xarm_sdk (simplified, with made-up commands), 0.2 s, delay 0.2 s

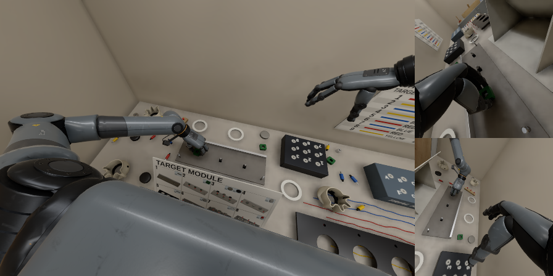R 520 -250 383, 0 0 -100, 34 94 0, 96, tips 17 -13 122, 29 106 123, 6 107 125, -18 107 121. L 414 167 54, 0 0 -100, -2 100 0, 29, tips 17 -24 123, 26 -69 125, 6 -69 124, -13 -42 56. Base. Head 17 57. Camera 117 21 692, 52 16 -84, 29 -96 0
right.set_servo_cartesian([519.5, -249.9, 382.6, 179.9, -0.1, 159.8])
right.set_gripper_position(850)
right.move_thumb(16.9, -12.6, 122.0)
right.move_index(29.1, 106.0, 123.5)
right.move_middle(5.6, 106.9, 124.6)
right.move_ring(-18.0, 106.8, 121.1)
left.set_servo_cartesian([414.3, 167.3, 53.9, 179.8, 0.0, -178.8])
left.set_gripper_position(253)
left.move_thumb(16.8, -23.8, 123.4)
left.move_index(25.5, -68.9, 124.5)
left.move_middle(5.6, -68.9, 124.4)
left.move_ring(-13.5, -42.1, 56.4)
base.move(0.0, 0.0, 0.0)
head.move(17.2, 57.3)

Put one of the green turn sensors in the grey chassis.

left.set_servo_cartesian([414.5, 167.1, 48.0, 179.8, 0.1, -178.9])
left.set_gripper_position(123)
left.move_thumb(18.7, -42.7, 118.5)
left.move_index(24.6, -58.3, 121.7)
left.move_middle(5.6, -59.3, 121.3)
left.move_ring(-13.4, -42.1, 56.3)
base.move(0.1, 0.0, 0.0)
